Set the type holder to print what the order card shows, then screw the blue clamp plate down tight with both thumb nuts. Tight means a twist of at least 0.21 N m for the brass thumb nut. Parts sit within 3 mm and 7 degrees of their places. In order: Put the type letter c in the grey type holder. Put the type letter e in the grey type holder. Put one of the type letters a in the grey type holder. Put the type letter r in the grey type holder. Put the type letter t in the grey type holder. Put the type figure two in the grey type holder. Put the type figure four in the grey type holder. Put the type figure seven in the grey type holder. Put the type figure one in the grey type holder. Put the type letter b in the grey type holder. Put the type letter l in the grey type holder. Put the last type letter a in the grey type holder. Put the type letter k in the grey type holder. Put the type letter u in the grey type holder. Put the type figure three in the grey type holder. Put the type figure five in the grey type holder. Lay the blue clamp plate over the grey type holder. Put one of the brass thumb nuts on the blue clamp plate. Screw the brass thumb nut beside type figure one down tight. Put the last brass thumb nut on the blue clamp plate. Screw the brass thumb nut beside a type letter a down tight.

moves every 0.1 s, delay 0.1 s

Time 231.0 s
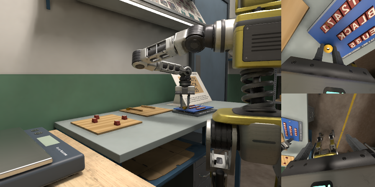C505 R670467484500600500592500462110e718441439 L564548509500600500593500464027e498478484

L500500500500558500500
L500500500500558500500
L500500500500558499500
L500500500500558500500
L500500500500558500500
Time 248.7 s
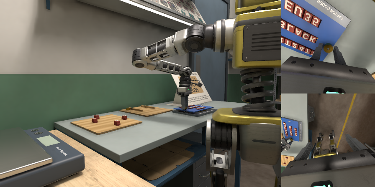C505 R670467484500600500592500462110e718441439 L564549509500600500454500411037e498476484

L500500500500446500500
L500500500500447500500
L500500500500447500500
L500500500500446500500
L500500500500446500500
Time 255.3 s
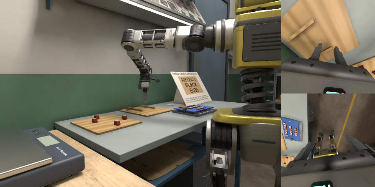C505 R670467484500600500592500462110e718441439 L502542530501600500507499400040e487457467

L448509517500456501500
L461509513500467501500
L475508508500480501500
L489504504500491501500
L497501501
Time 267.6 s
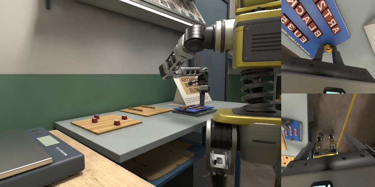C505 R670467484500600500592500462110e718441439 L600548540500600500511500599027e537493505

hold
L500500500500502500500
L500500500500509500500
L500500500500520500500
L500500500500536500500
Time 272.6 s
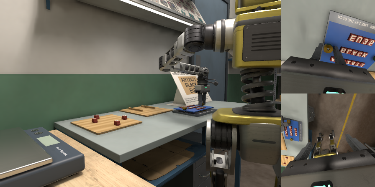C505 R670467484500600500592500462110e718441439 L600549540500600500432500426037e536481509

L500500500501442500500
L500500500500443500500
L500500500500443499500
L500501500500442500500
L500500500500442500500
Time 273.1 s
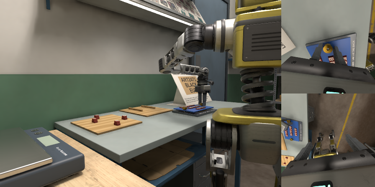C505 R670467484500600500592500462110e718441439 L600549540500600500534500406037e536484508

L500500500500442500500e499502499
L499500500500442500500
L500499500500442500500
L501500500500442500500
L501500500500442500500
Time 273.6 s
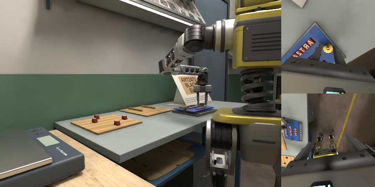C505 R670467484500600500592500462110e718441439 L600548540500600500599500487037e536487507

L500500500500442500500
L500500500500442500500
L500501499500443500500
L500500500500445500500
L500500500500450500500
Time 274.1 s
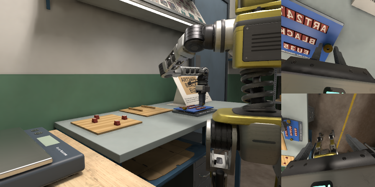C505 R670467484500600500592500462110e718441439 L600549540500600500557500582037e537490506

L500500500500462500500
L500500500500475500475
L500500500500488500500
hold
hold
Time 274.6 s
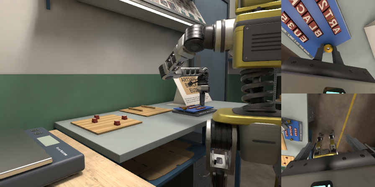C505 R670467484500600500592500462110e718441439 L600548540500600500510500600027e537493505

L500500500500502500500
L500500500500509500500
L500500500500520500500
L500500500500536500500
L500500500500548500500
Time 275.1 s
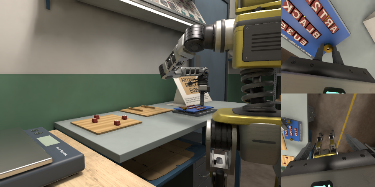C505 R670467484500600500592500462110e718441439 L600548540500600500531500595027e537492505

L500500500500554500500
L500500501500557500500
L500500501500558500500
L500500501501558500500
L500500501501558500500
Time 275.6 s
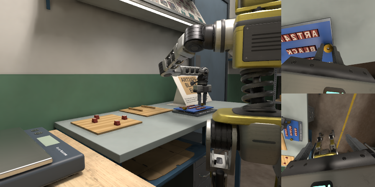C505 R670467484500600500592500462110e718441439 L600549539500600500598500521027e536489507

L501500501500558500500
L501500501500558500500
L501500501501558500500
L501500501501558500500
L501500501500558500500
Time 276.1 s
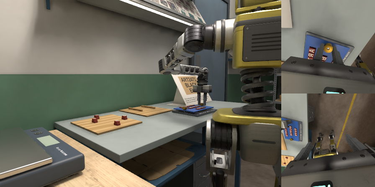C505 R670467484500600500592500462110e718441439 L600549540500600500563500423027e536486508

L501500501500558500500
L501500500500558500500
L501500500500558500500
L502500500500558500500
L501500500500558500500
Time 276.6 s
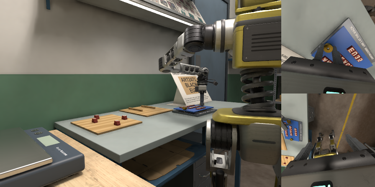C505 R670467484500600500592500462110e718441439 L600549540500600500460500408027e536483509

L501500500500558500500
L501500500500558500500
L501500500500558500500
L501500499500558500500
L501500499500558500500
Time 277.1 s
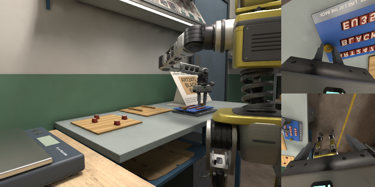C505 R670467484500600500592500462110e718441439 L600549540500600500400500493027e536481509

L501500499500556500500
L500500499500551501500
L500500499500538501500
L500500500500525501500
L500500500500512500500
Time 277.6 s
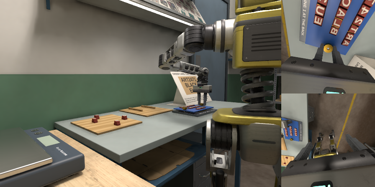C505 R670467484500600500592500462110e718441439 L600549540500600500431500573027e536479510

L500500500500504500500
hold
hold
L500500500500499500515
L500500500500499500510
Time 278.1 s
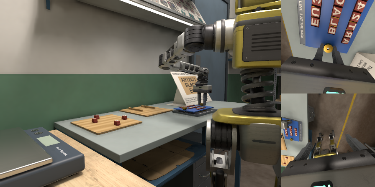C505 R670467484500600500592500462110e718441439 L600549540500600500437500577030e536479510

hold
hold
L500500500500499500500
L500500500500491500500e501497501
L500500500500480500500
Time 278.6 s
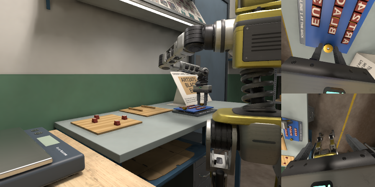C505 R670467484500600500592500462110e718441439 L600549540500600500434500576037e536479510

L500500500500465500500
L500500500500452500500
L500500500500445500500
L500500500500443500500
L500501500500442500500
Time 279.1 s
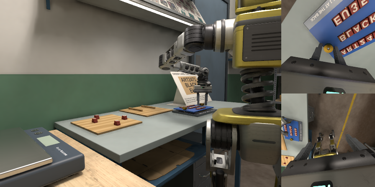C505 R670467484500600500592500462110e718441439 L600549540500600500400500505037e536479510

L500500500500442500500
L500500500500442500500
L500500500500442500500
L500500500500442500500
L500500500501442500500
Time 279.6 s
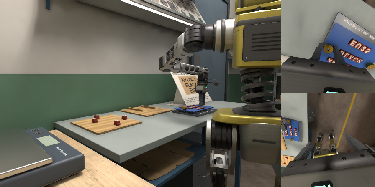C505 R670467484500600500592500462110e718441439 L600549540500600500450500414037e537482509

L500500500501442500500
L500500500500442499500
L500501500500442499500
L499500500500442500500
L500500499500443500500e501502500
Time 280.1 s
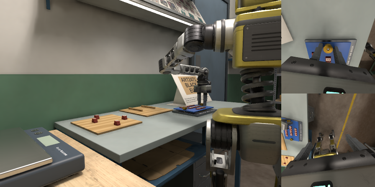C505 R670467484500600500592500462110e718441439 L600549540500600500554500416037e536485508

L500500500500443500500
L500499501500442500500
L500500500500442500500
L500500500500442500500
L500500499500442500500
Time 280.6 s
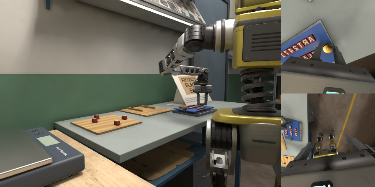C505 R670467484500600500592500462110e718441439 L600549540500600500600500509037e536487507

L500500500500442500500
L501501500500443500500
L500500500500445500500
L500500499500449500500
L500500500500462500500
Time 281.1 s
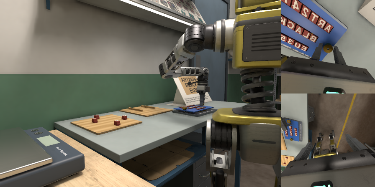C505 R670467484500600500592500462110e718441439 L600549540500600500540500592037e537491506

L500501500500476500475
L500500500500488500500
hold
hold
L500499500500502500500
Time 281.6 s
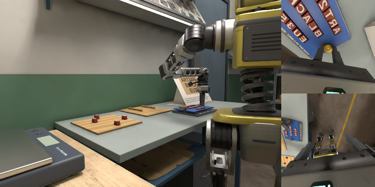C505 R670467484500600500592500462110e718441439 L600549540500600500510500600027e537493505

L500499500500510500500
L500499500500520500500
L500499500500535500500
L500500500500548500500
L500500500500555500500
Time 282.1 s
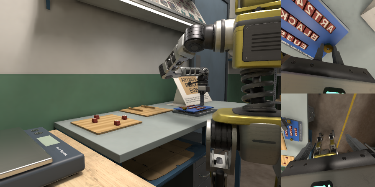C505 R670467484500600500592500462110e718441439 L600549540500600500548500588027e537492505

L500500500500557500500
L500500501500558500500
L500500501500558500500
L500500501500558501500
L501500501500558501500
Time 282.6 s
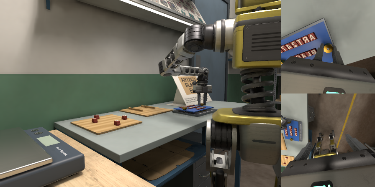C505 R670467484500600500592500462110e718441439 L600549540500600500600500499027e536488507

L501500501500558500500
L501500501500558500500
L501500501500558500500
L501500501500558500500
L501500501500558500500
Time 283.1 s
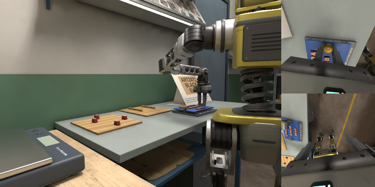C505 R670467484500600500592500462110e718441439 L600549540500600500544500410027e536485508

L501500500500558500500
L501500500500558500500
L501500500500558500500
L501500500500558500500
L501500500500558500500
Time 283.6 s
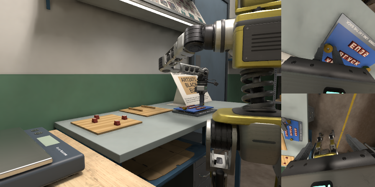C505 R670467484500600500592500462110e718441439 L600549540500600500441500419027e536482509

L501500500500558500500
L501500500500558500500
L501500500500558500500
L501500500500557500500
L501500500500555500500
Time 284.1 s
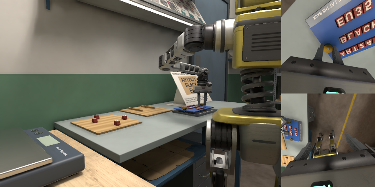C505 R670467484500600500592500462110e718441439 L600549540500600500401500515027e536480509

L500500500500551500500e501493502
L500500500500538500500
L500500500500524500500
L500500500500512500500
hold
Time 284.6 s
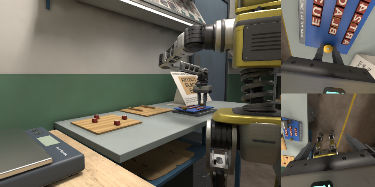C505 R670467484500600500592500462110e718441439 L600549540500600500435500576027e536478510

L500500500500501500500
hold
hold
L500500500500500500515
L500500500500500500510
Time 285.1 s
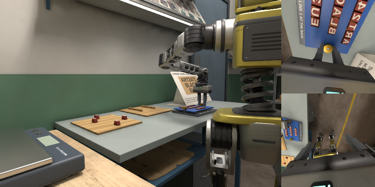C505 R670467484500600500592500462110e718441439 L600549540500600500437500577027e536478510

hold
hold
L500500500500498500500
L500500500500491500500
L500500500500481500500
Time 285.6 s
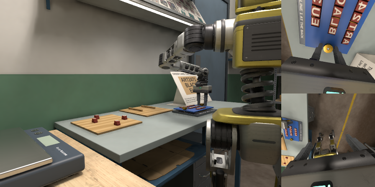C505 R670467484500600500592500462110e718441439 L600549540500600500434500576037e536478510

L500500500500467500500
L500500500500455500500
L500500500500449500500
L500500500500447500500
L500500500500447500500
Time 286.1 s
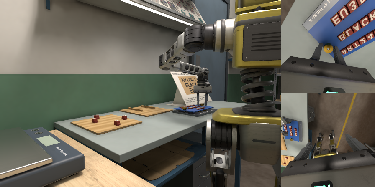C505 R670467484500600500592500462110e718441439 L600549540500600500401500511037e536479510

L500500500500446500500
L500500500500446500500
L500500499500446500500
L500500500500446500500
L500500500500446500500
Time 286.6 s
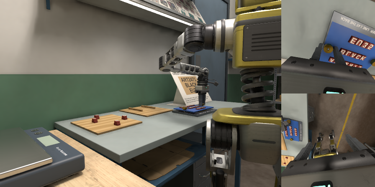C505 R670467484500600500592500462110e718441439 L600549540500600500439500421037e536482509

L500500500500446500500
L500500500501446500500
L500500500501446500500
L500500500500447500500e499502499
L500500500500447499500
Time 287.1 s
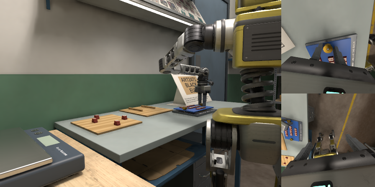C505 R670467484500600500592500462110e718441439 L600549540500600500535500407037e536484508

L500500500500446499500
L500500500500446500500
L500500500500446500500
L500500500500446500500
L500500500500447500500
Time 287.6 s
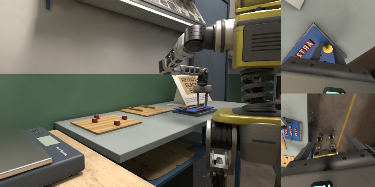C505 R670467484500600500592500462110e718441439 L600549540500600500598500481037e536487507

L500500500500449500500
L500500500500453500500
L501500500500464500500
L500500500500477500475
L500500500500489500500
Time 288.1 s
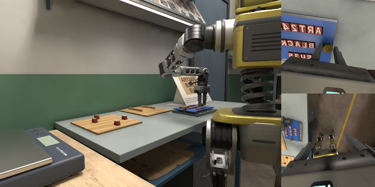C505 R670467484500600500592500462110e718441439 L600549540500600500581500559034e537490506

hold
hold
L501500500500502500500
L501500500500509500500
L501500500500520500500
L501500500500535500500
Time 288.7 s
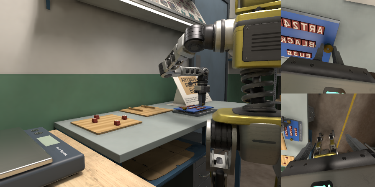C505 R670467484500600500592500462110e718441439 L600549540500600500580500560027e536490506

L501500500500547500500
L501500500500553500500
L501501500500555500500
L501501500500555500500
L501501500500555500500
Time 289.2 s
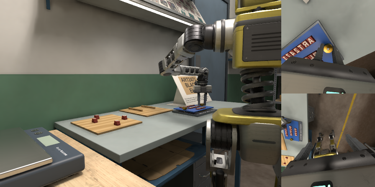C505 R670467484500600500592500462110e718441439 L600549540500600500598500479027e536487507

L501501500500556500500
L501501500500556500500
L500501500500556500500
L500501500500556500500
L501501500500555500500
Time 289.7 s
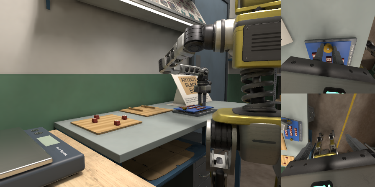C505 R670467484500600500592500462110e718441439 L600549540500600500531500405027e536485508

L501501500500555500500
L501501500501556500500
L500501500501555500500
L500501500500553500500
L501501500500549500500
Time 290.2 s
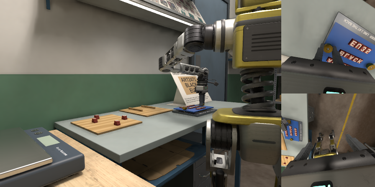C505 R670467484500600500592500462110e718441439 L600549540500600500433500426027e536482509

L501501500500537500500
L501501500500524500500e501495502
L500501500500513500500
hold
hold
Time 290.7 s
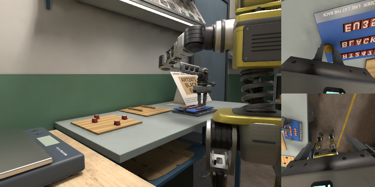C505 R670467484500600500592500462110e718441439 L600549540500600500403500474027e536480510

L501501500500521500500
L501501500500537500500
L500500501500528500500
L501500501500511500500
hold
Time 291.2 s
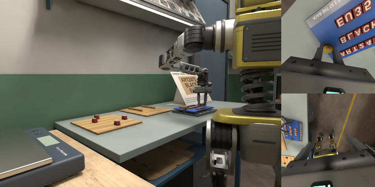C505 R670467484500600500592500462110e718441439 L600549540500600500400500508029e536479510

L501500500
L501500500501501500521
hold
L500500500500501500500
hold
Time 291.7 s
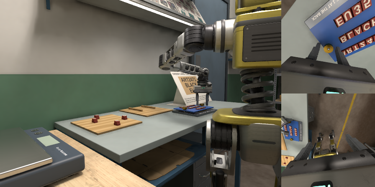C505 R670467484500600500592500462110e718441439 L601549540500600500401500510050e537479510

L499498500
L499488500
L499474498
L493457483
L486445468
